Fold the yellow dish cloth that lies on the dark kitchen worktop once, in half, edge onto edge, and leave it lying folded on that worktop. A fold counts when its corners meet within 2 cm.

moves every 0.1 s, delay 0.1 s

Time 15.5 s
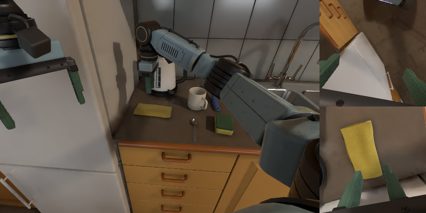C535 R488576389500600500479500402036e543543343 L444545308500600500424500435110e408522251

R499498496e501496501
hold
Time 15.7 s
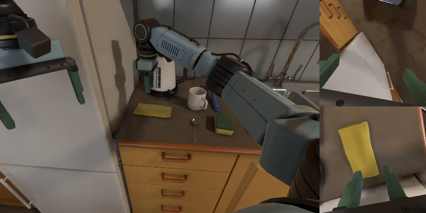C535 R488576387500600500479500402036e544542343 L444545308500600500424500435110e408522251

R500500500500500500500
hold
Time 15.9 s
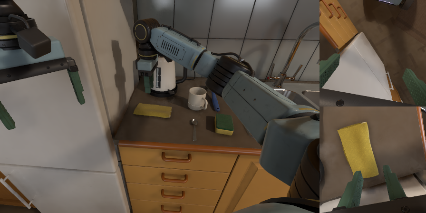C535 R488576387500600500479500402036e544542343 L444545308500600500424500435110e408522251

hold
hold
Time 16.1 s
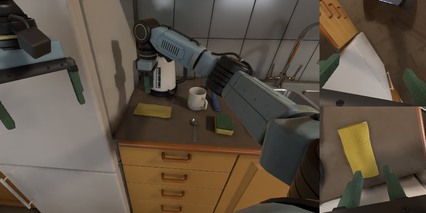C535 R488576387500600500479500402036e544542343 L444545308500600500424500435110e408522251

hold
hold
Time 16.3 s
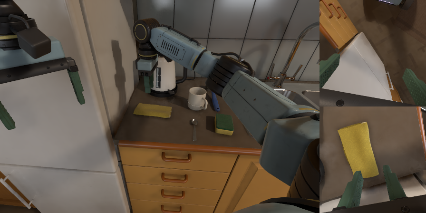C535 R488576387500600500479500402036e544542343 L444545308500600500424500435110e408522251

hold
hold
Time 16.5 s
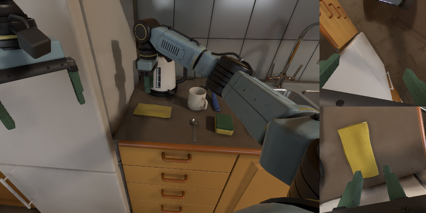C535 R488576387500600500479500402036e544542343 L444545308500600500424500435110e408522251

done
